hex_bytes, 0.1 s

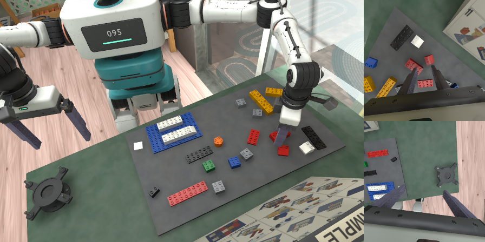R -379 481 356, 0 100 0, -99 0 -13, 128. L 256 655 443, -1 100 0, -37 0 -93, 48. Base. Camera 718, -8 77 63, 99 10 0

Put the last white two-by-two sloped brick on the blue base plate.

80080080080080080000090981A7FD7FA7FD5E4A0F800800800
